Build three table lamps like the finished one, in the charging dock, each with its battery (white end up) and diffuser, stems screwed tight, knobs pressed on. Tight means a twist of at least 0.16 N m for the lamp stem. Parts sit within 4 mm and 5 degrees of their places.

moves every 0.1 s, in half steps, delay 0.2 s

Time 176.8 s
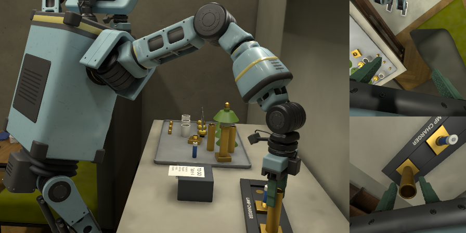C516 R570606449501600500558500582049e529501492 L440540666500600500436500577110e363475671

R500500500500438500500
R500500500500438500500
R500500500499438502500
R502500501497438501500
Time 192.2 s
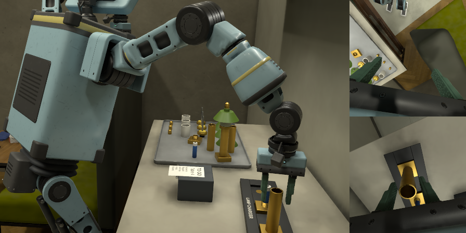C516 R570606449500600499401500517049e518499474 L440540666500600500436500577110e363475671

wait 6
R500500500500500500496
hold
hold
hold
hold
R500500500500500500496
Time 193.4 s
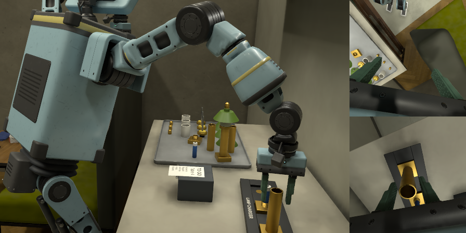C516 R570606449500600499401500517045e518499474 L440540666500600500436500577110e363475671

hold
R500500500500500500496
hold
R500500500500500500496
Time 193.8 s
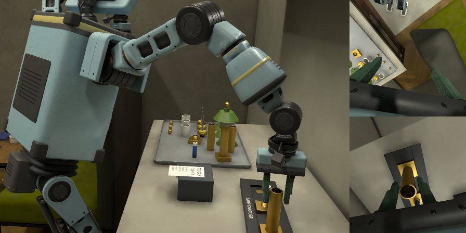C516 R570606449500600499401500517037e518499474 L440540666500600500436500577110e363475671

hold
R500500500500500500496
hold
R500500500500500500496
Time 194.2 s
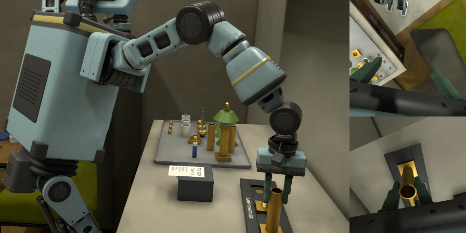C516 R570606449500600499401500517031e518499474 L440540666500600500436500577110e363475671

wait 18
R500500500500504500500
R500500500500512500500
R500500500500518500500
R500500500500522500500
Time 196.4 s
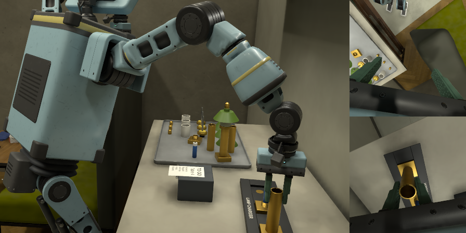C516 R570606449500600499402500520031e518499474 L440540666500600500436500577110e363475671

R500500500500524500500
R500500500500492500500
hold
hold
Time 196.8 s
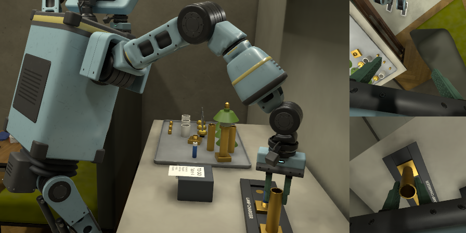C516 R570606449500600499404500527031e519499475 L440540666500600500436500577110e363475671

hold
hold
R500500500500498500518
hold
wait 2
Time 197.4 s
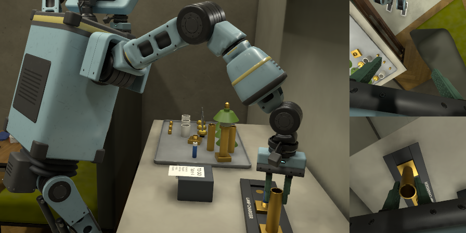C516 R570606449500600499403500524043e518499475 L440540666500600500436500577110e363475671

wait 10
R500500500500500500495
hold
hold
R500500500500500500495
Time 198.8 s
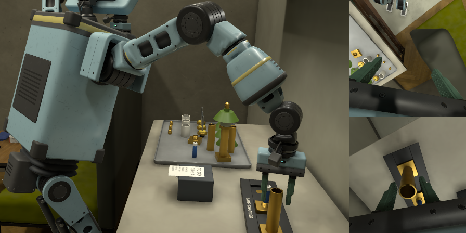C516 R570606449500600499403500524044e518499475 L440540666500600500436500577110e363475671

hold
R500500500500500500495
hold
R500500500500500500495
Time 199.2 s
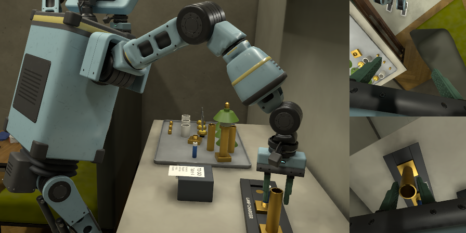C516 R570606449500600499403500524034e518499475 L440540666500600500436500577110e363475671

hold
R500500500500500500495
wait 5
R500500500500502500500
hold
hold
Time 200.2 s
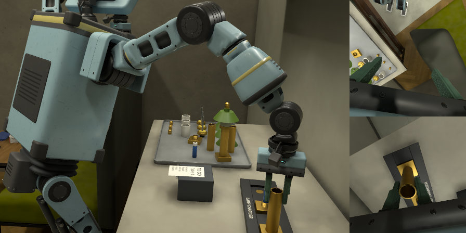C516 R570606449500600499403500524031e518499475 L440540666500600500436500577110e363475671

R500500500500502500500
hold
R500500500500502500500
hold
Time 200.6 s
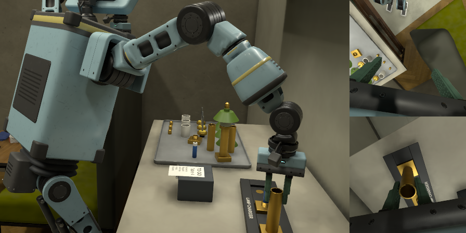C516 R570606449500600499403500525031e518499475 L440540666500600500436500577110e363475671

R500500500500502500500
R498500499
R498500499500502500500
hold
hold
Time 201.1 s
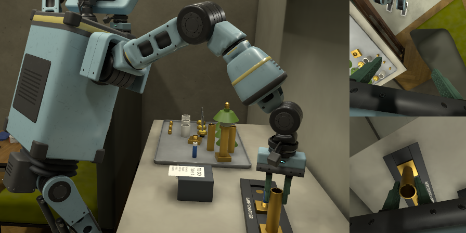C516 R570606449500600499404500526031e518499475 L440540666500600500436500577110e363475671

R500500500500502500500
hold
hold
R500500500500502500500
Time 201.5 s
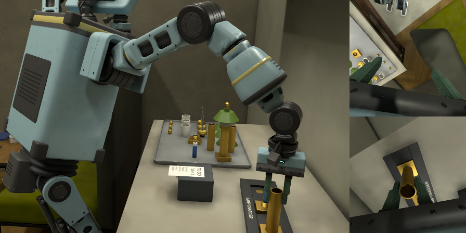C516 R570606449500600499404500528031e518499475 L440540666500600500436500577110e363475671

hold
hold
R500500500500502500500
hold
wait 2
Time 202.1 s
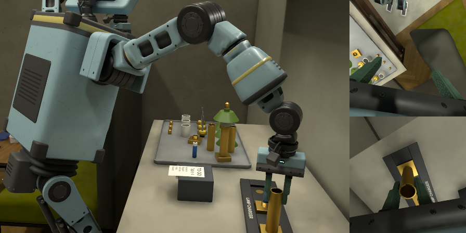C516 R570606449500600499404500529031e519499475 L440540666500600500436500577110e363475671

hold
R500498500500502500500
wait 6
R498500499500502500500
R500500500
hold
R500500500500502500500
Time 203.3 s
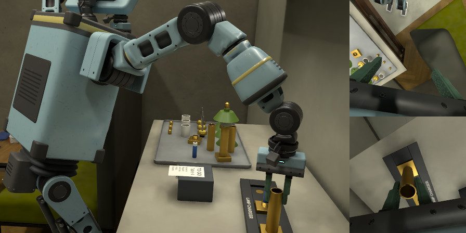C516 R570606449500600499405500530031e519499475 L440540666500600500436500577110e363475671

hold
R498500499500502500500
hold
hold
R500500500500502500500
hold
hold
R500500500500500500500
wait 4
R500500500500500500518
hold
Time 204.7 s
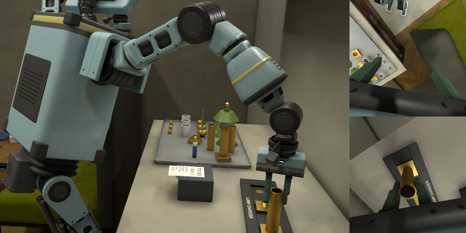C516 R570606449500600499405500530031e519499475 L440540666500600500436500577110e363475671

hold
hold
hold
hold
